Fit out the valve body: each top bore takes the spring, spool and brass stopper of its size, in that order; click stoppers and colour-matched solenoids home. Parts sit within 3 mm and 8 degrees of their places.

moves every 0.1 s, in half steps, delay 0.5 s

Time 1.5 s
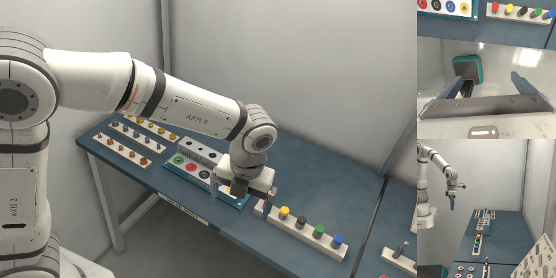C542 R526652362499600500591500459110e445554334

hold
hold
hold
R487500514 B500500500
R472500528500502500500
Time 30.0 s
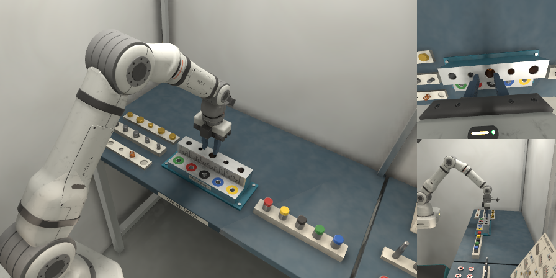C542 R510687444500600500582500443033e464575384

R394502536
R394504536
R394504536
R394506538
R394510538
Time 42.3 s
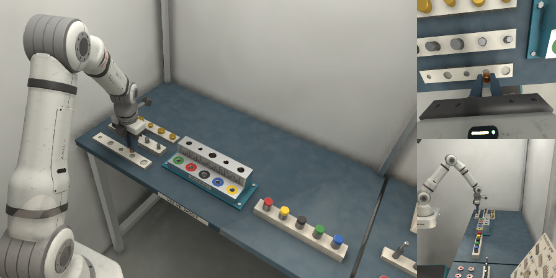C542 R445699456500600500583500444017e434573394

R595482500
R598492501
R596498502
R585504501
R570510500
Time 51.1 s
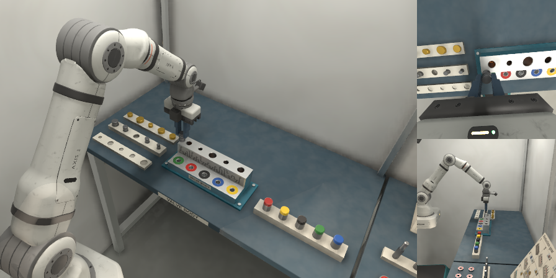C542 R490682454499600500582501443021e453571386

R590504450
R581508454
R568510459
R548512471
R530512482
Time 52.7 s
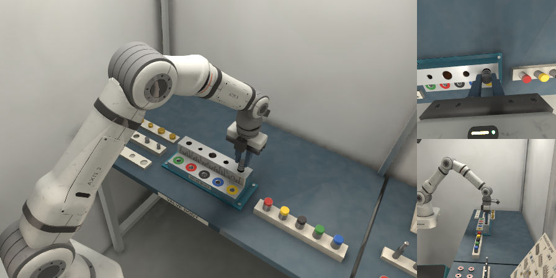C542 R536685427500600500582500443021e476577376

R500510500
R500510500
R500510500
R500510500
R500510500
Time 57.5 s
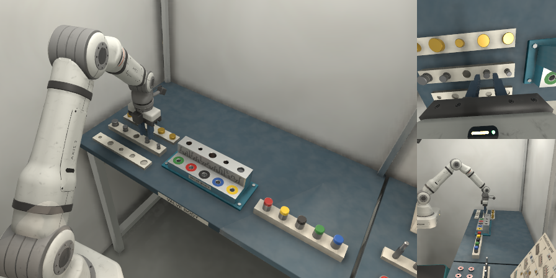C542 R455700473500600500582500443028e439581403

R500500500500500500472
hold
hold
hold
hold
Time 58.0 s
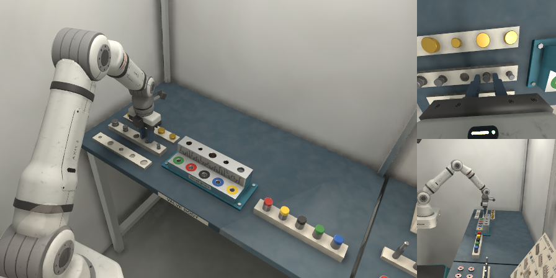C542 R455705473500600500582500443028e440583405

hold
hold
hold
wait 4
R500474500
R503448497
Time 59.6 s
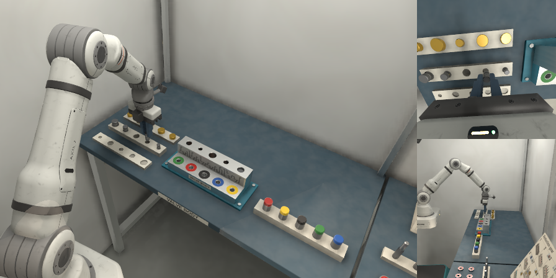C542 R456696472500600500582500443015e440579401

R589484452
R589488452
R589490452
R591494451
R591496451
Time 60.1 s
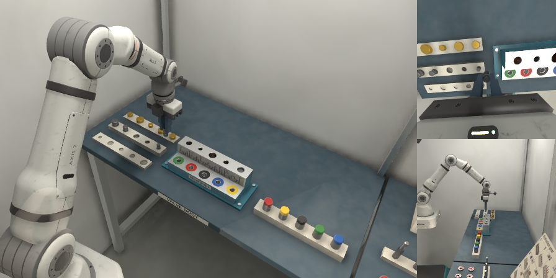C542 R475683461500600500582501443015e447572390

R591500451
R589504452
R580510456
R565512464
R545516476
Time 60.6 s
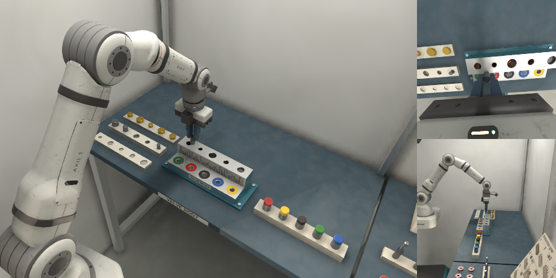C542 R499680449499600500582501443015e457571383

R528516487
R513510495
hold
hold
hold
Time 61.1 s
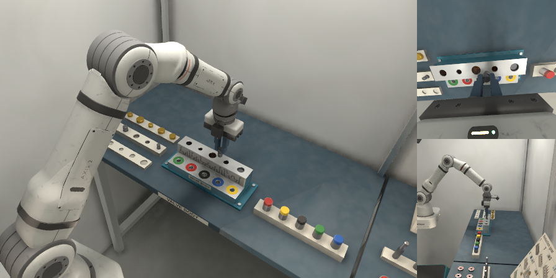C542 R521682437499600500582501443015e467573379

R500502500
R500504500
R500508500
R500510500
R500510500
R500508500
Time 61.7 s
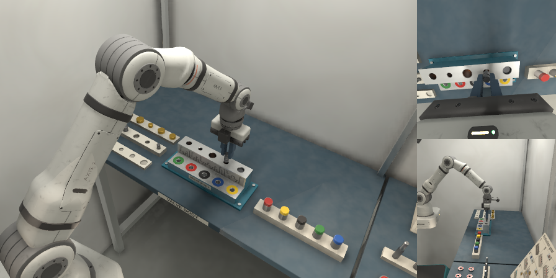C542 R525684435500600500582500443015e470575379

R500508500
R500508500
R500510500
R500510500
R500510500
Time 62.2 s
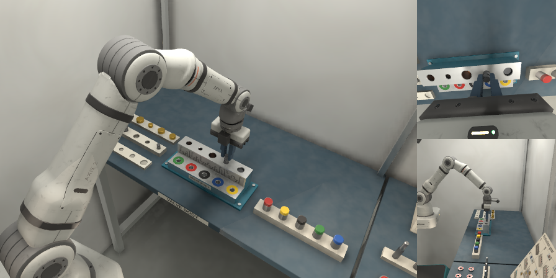C542 R525687435500600500582500443015e470576380

R500508500
R500510500
R500510500
R500508500
hold
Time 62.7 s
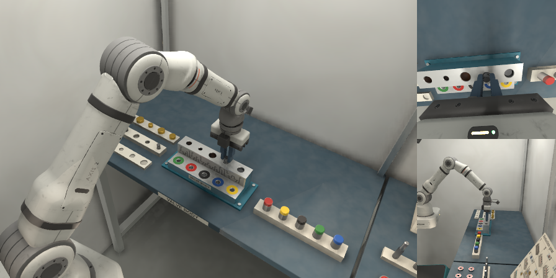C542 R525689435500600500582500443015e471577381

hold
hold
R500498500500500500510
hold
hold
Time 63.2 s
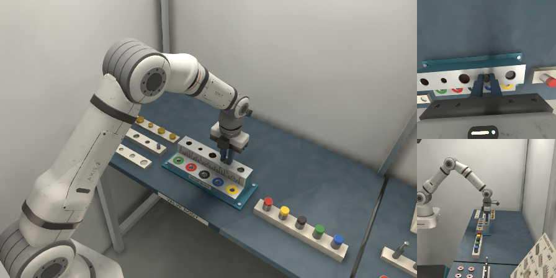C542 R525692435500600500582500443015e472578382

hold
hold
hold
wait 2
R499486498
R494474502
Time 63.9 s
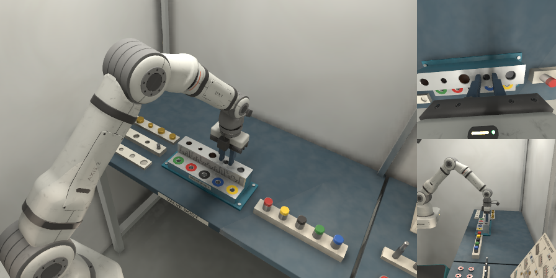C542 R525692435500600500582500443025e472578382

R474470513
R450476530500500500513
R425482544
R410488552
R405494554
R405496554
R405496556
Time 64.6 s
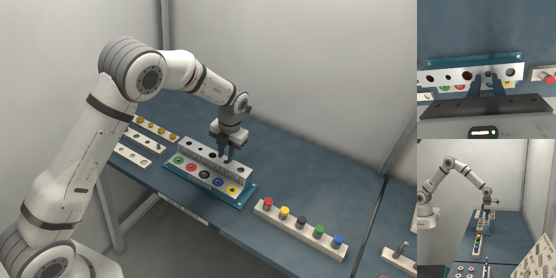C542 R523687436500600500582500443025e470576381

R405498556
R405502554
R406504553
R407504555
R405504556
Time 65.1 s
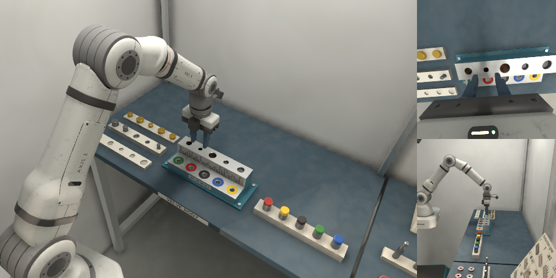C542 R500685449500600500582500443038e458573385

R405506554
R405508554
R405510554
R405510556
R406514553
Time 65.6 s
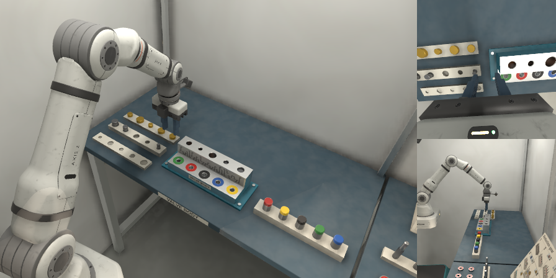C542 R475685464500600500582500443038e447574393

R408518553
R408522553
R410528552
R423534545
R439538535
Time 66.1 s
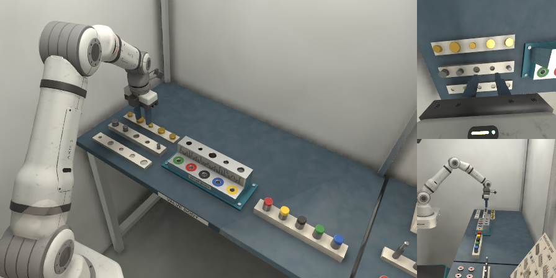C542 R450687479500600499582499443038e436579401

R462536520
R480530511
R493516504
R498506501
hold
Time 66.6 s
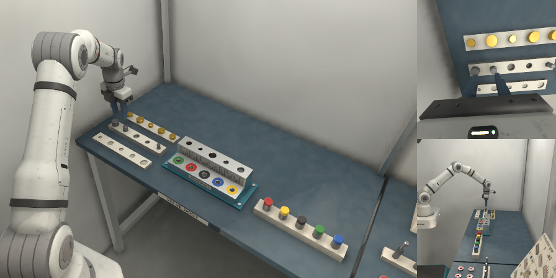C542 R426694493500600499582499443038e425589412

hold
hold
R500510500
R498522501
R498526501
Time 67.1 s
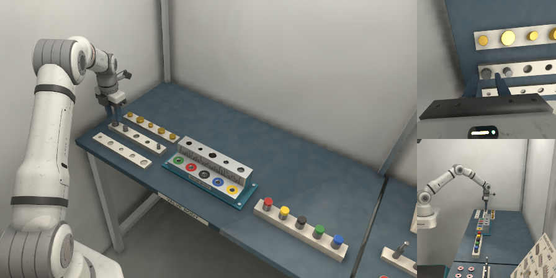C542 R421700496500600500582500443038e422594416

R500518500
hold
R500502500
R500500500500500500463
hold
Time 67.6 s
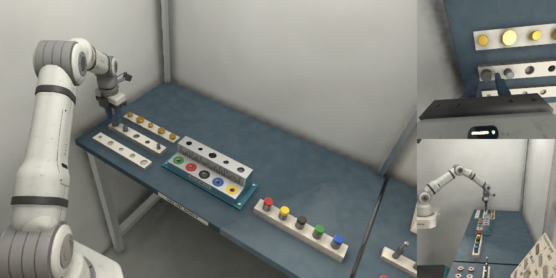C542 R421703496500600500582500443038e422595416

hold
hold
hold
hold
hold
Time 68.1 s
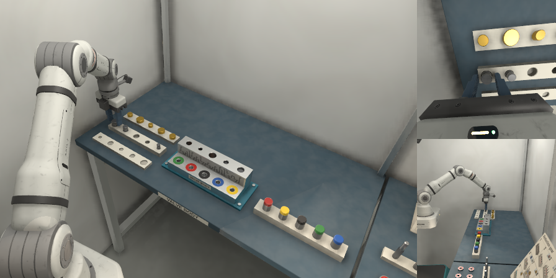C542 R421705496500600500582500443033e422597417

hold
R499474498
R503448497
R521430486
R545428474
R567440462
R581454454500500500500
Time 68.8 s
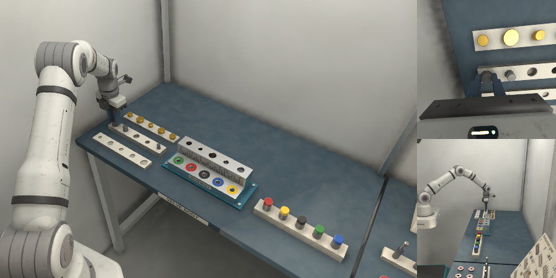C542 R421705496500600500582500443024e422597417

R588468450
R592474449
R592478447
R592482447
R592486447
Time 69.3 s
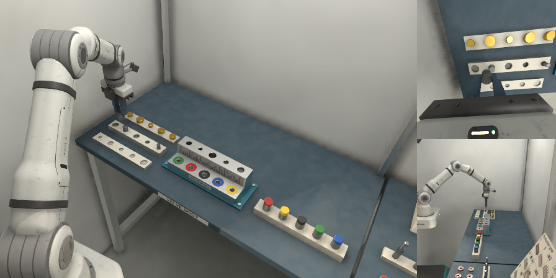C542 R431689490500600500582500443024e426586409

R592488449
R592490449
R592492447
R594494447
R594496447
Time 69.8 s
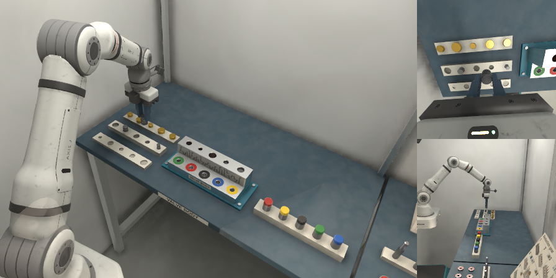C542 R455683476500600500582501443024e437576399

R592498447
R592500447
R594502447
R592504447
R581506454
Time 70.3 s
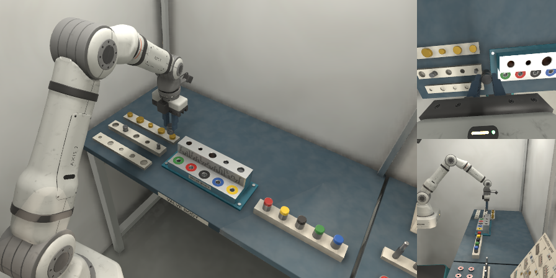C542 R480681462499600500582501443024e448572390

R568510461
R549512473
R530512482
R514506492
R503502497
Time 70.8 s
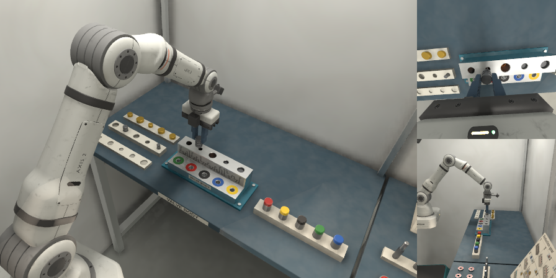C542 R504682448499600500582501443024e458572384

hold
hold
R500498500
hold
R500500500
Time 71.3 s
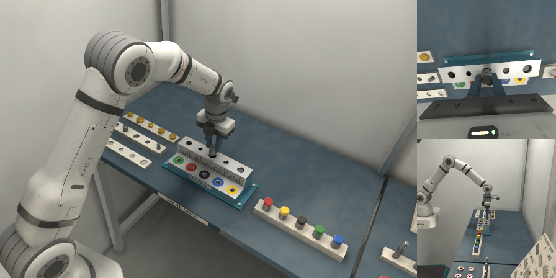C542 R514684443500600500582500443024e465574382

R500504500
R500506500
R500508500
R500508500
R500510500
R500510500
R500512500
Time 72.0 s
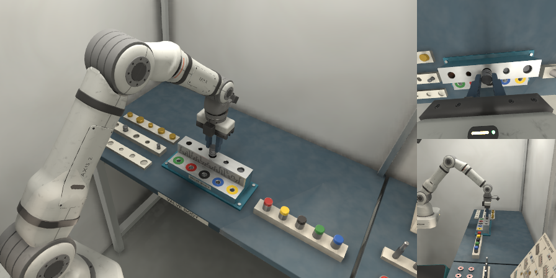C542 R514685443500600500582500443024e465574383

R500508500
R500506500
R500508500
R500510500
R500510500
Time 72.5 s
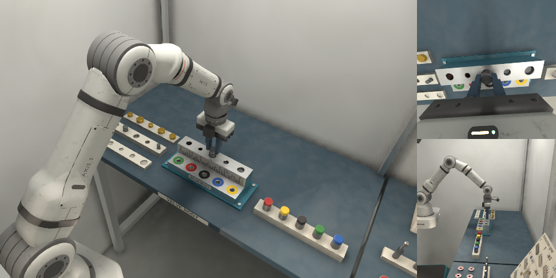C542 R514687443500600500582500443024e465575384

R500508500
R500506500
hold
hold
hold
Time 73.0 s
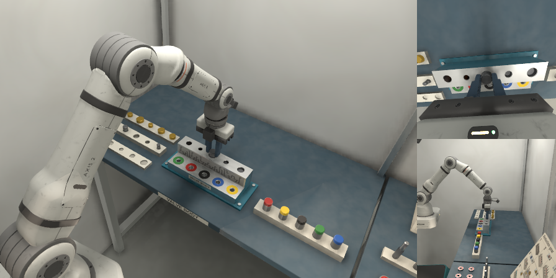C542 R514690443500600500582500443024e466576384

R500500500500500500510
R500500500500500500509
hold
hold
hold
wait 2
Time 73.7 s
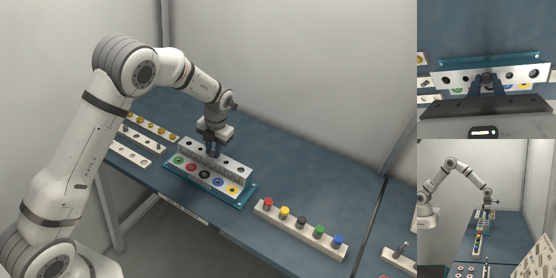C542 R514692443500600500582500443024e467577385

hold
R500486500
R496472501
R477466508
R456470520500500500492
R432478532
R415488539
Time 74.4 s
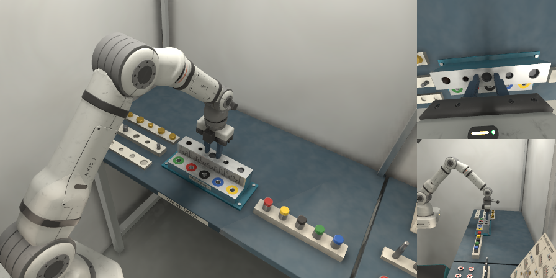C542 R514691443500600500582500443033e467577385

R409496540
R410504542
R410510542
R410518542
R413528539
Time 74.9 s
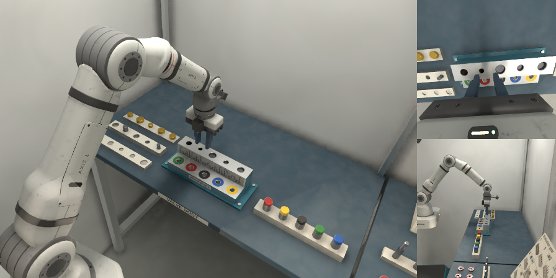C542 R503684448500600500582500443026e461573384

R420538535
R435548529
R454550520
R474544513
R489532505
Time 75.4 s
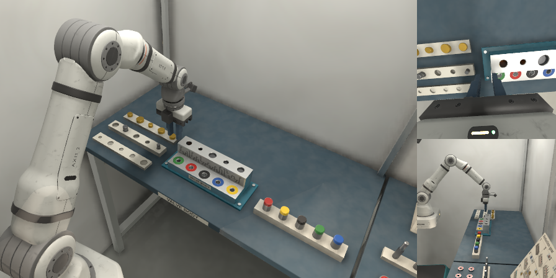C542 R479687459500600500582500443025e450572389

R498518501
hold
hold
hold
R500512500
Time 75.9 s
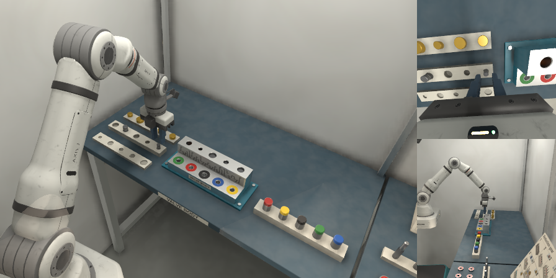C542 R466699465500600500582500443025e445578398

R500524500
R499524498
R499516498
R500508500
hold
R500500500
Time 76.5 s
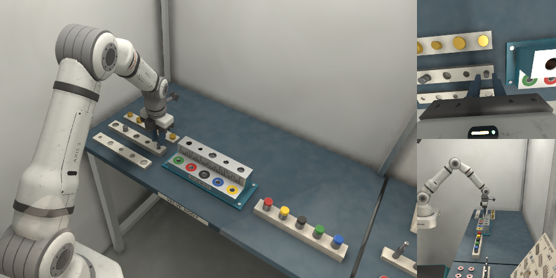C542 R466701465500600500582500443025e445579400

R499500498500500500475
hold
hold
hold
hold
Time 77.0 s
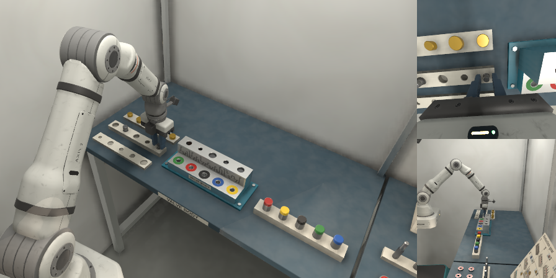C542 R466705465500600500582500443025e446581401

hold
hold
hold
R500474500
R502446499
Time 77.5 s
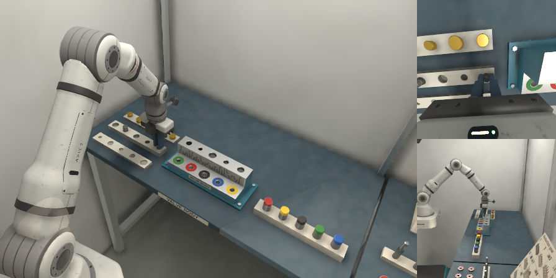C542 R466705465500600500582500443012e446581401

R511426495
R524422490
R545430482
R563442473
R577456470
R584470466
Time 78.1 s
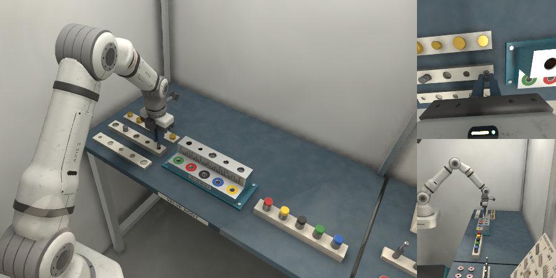C542 R466698465500600500582500443011e445579399

R586482465
R586492465
R579502469
R566510475
R543516483
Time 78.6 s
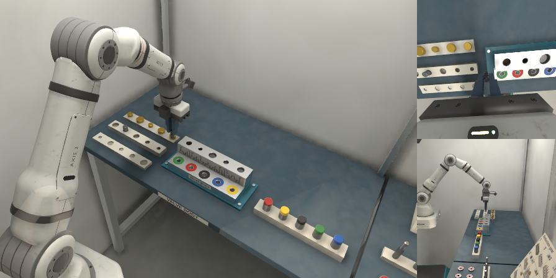C542 R481682459499600500582501443011e448572389

R524518490
R511512495
hold
hold
hold
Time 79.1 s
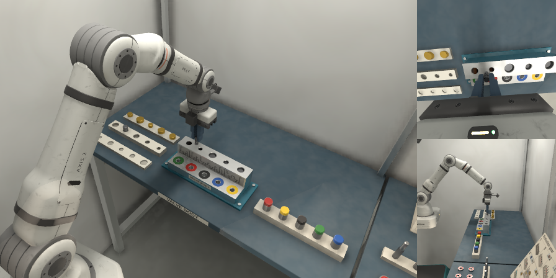C542 R501682451499600500582501443011e458572385

hold
R498502501
R498506501
R500508500
R500510500
R499510498
R499510498
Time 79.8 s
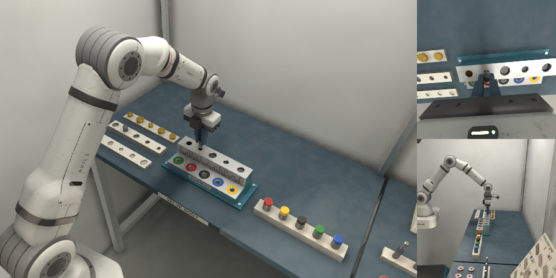C542 R503685450500600500582500443011e460574386

R500510500
R498510501
R498508501
R498508501
R498510501
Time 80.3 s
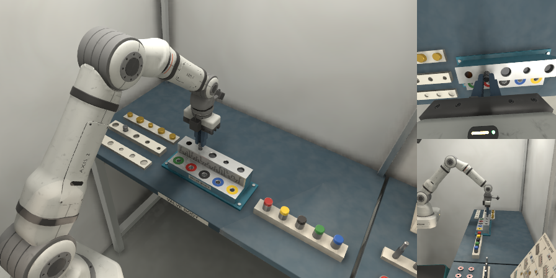C542 R503687450500600500582500443011e460574386

R498510501
R498510501
R498508501
hold
hold
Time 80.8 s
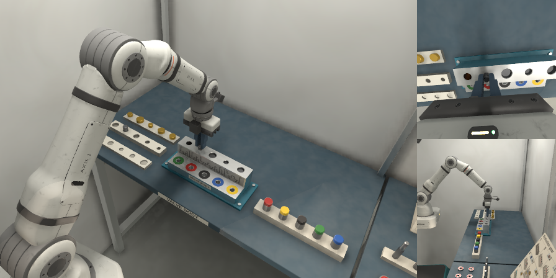C542 R503689450500600500582500443011e461575387

hold
R498500501500500500510
hold
hold
hold
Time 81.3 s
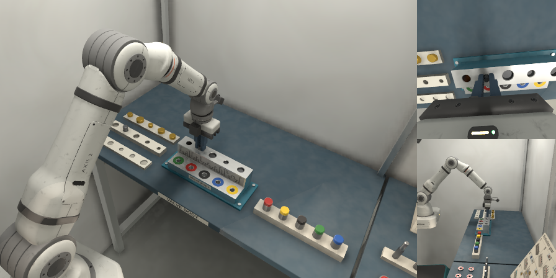C542 R503691450500600500582500443011e461576388

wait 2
R502486499
R498474501
R476468512
R449472526500500500510
R425482538
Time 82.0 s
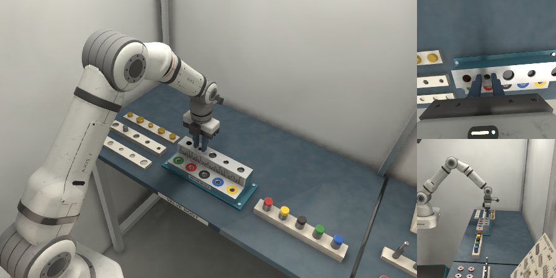C542 R503691450500600500582500443021e461576388

R413490546
R407494549
R408496551
R407502549501500502500
R405504550
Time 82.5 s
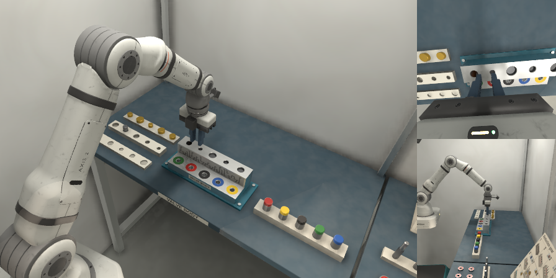C542 R498686452500600500582500443021e458574387

R405508550
R405510550
R408514551
R410518550
R411526548
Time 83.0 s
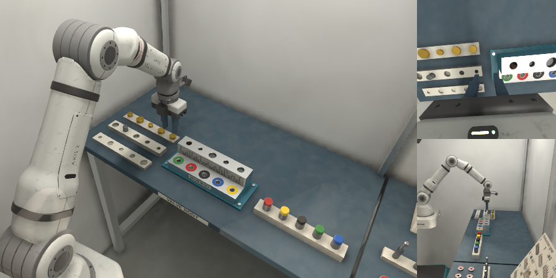C542 R474685465500600500582500443031e447574393

R413532546
R425540538
R444544529
R467540517
R484532508
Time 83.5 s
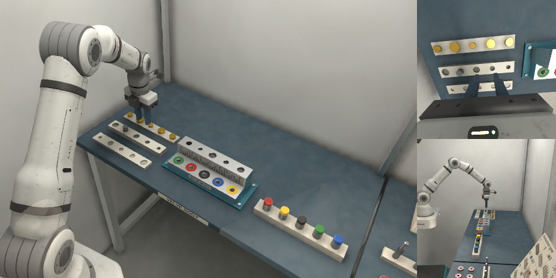C542 R450688479500600500582500443031e436579401

R497516503
R500506500
hold
hold
R500510500
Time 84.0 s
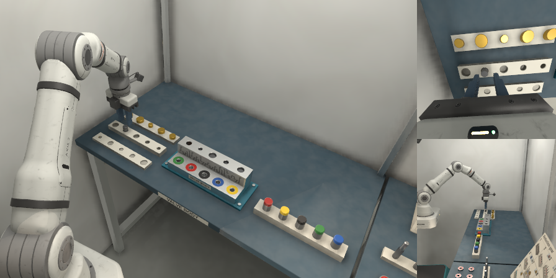C542 R433698488500600499582500443031e428588410

R499522498
R499524498
R500518500
hold
hold
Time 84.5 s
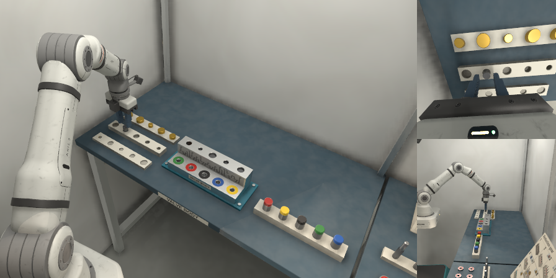C542 R432701488500600500582500443031e428589411

R500500500500500500469
hold
hold
hold
hold
